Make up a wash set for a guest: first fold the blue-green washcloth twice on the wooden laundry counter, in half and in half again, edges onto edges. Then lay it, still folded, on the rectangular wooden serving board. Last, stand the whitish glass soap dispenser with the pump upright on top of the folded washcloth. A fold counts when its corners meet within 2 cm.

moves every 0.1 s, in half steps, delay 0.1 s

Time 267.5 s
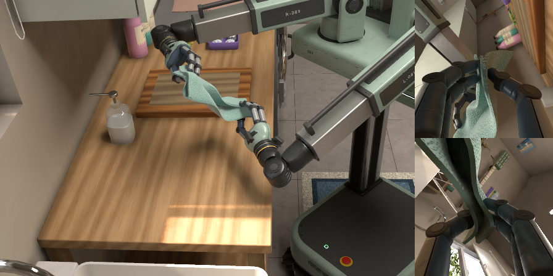C538 R474686556538498408566430529002t500487646i512506648m488506647e478685616 L508725561469483594445583497010t500512647i512485647m488486648e548725514

L499506498i500506500
Li500507499
Li500508499
Li500508499
L503500501i500508499
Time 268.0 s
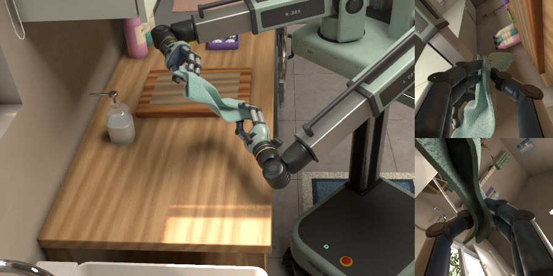C538 R474686556538498408566430529002t500487646i512506648m488506647e478685616 L507725560469483594445583497010t500515647i512490648m488487648e548726514

Lt500496499i500509499
Lt500494498i500505498m500505498
Lt500490496i500507496m500508497
Lt500486495i500510495m500511496
hold
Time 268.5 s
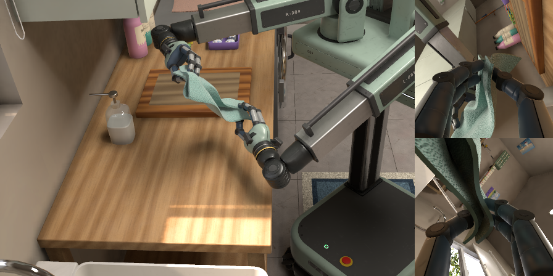C538 R474686556538498408566430529002t500487646i512506648m488506647e478685616 L507725560469483594445583497008t500515647i512492648m488488648e548726514

hold
hold
Li500511495
R502502499
R499510503504500495500 L509502504498500497500
R496520505507500489500 L518504511497498490500
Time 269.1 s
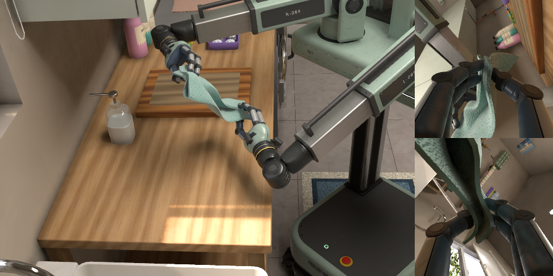C538 R474687556538498408566430529002t500487646i512506648m488506647e478686616 L507725560469483594445583497008t500515647i512492648m488488647e548725514

R493530508512500484500 L525506516495496487500
R492536509513500483500 L529506518496496484500
R493538511514500480500 L528506516495496482500
R491538512514500480500 L526506517496498481500
R493538511514500480500 L525506516496496481500
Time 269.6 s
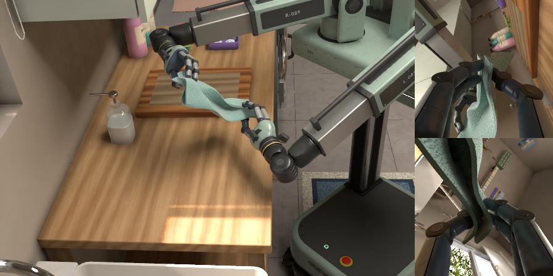C538 R472693557538501408557421523002t500487646i512506648m488506647e475690618 L512727564466490593454588492008t500515647i512492648m488489647e555722518

R493540511514500480500 L523506517496496481500
R495542512512500481500 L525506516496498481500
R494542513512502481500 L523506517496498481500
R495542515512502481500 L522506515496498481500
R495542515514502480500 L522506515498496480500
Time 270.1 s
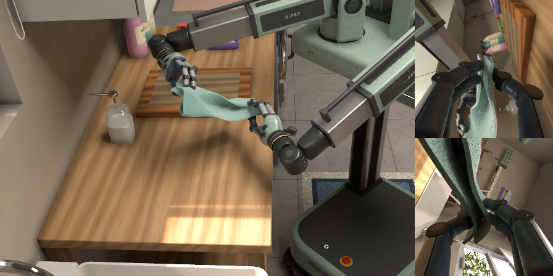C538 R470702560538504408545412515002t500487646i512506648m488506647e473695620 L516728567463497593467594489007t500515647i512493648m488489647e561719522

R496544514514500480500 L521504513499496482500
R496544514514500480500 L521504513499498482500
R495546515513502483500 L520504514496498481500
R495546515513502483500 L519504512496498481500
R495548515512502481500 L519504512498498480500
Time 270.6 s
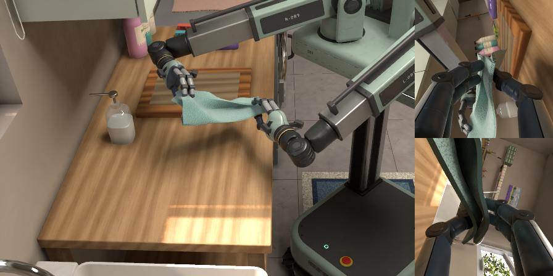C538 R469711563538508408532405506002t500487646i512506648m488506647e472702622 L520729570461504592480597487007t500515647i512493648m488489647e566716525

R496546514514502480500 L519506512498498480500
R497536511 L515504510498500485500
hold
R499508503503500498500
hold
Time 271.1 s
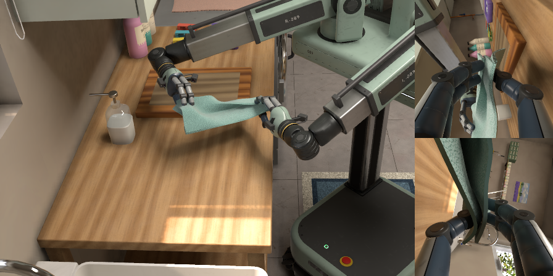C538 R468719566538510408522403499002t500487646i512506648m488506647e470706624 L522729572461510591490598485007t500515647i512493648m488489647e568714527

L506502499500500500500
hold
hold
hold
L504500500
hold
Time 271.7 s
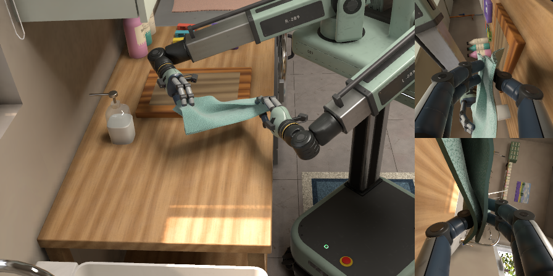C538 R468719566538511408522402498002t500487646i512506648m488506647e470706624 L522729572460510591491598485007t500515647i512493648m488489647e568714527

R501508497502502499500 L504506500499500498500
R502522496505502497500 L502516499497500495500
R505536493510502497500 L502524499494500490500
R505544493513502495500 L502528499491500489500t500486494
R507548492516502496500 L502530499490498487500
R506548490519502496500 L501530497489498488500
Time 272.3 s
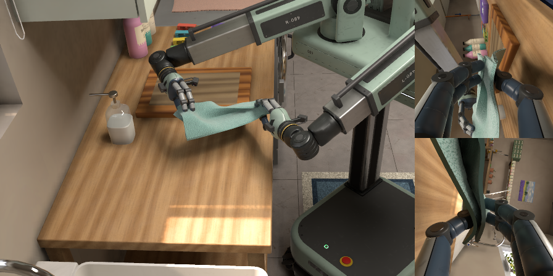C538 R468725565538515409519402492002t500487646i512506648m488506647e471709623 L522733572461515591496598482007t500516647i512493648m488489647e568714527

R507550489520502498500 L502532496486498487500
R507550489522502499500 L503534494485498486500
R507554489523502501500 L505536488482498485500
R507554489526504501500 L509538483482498485500
R506552490527504503500 L509538479480498486500
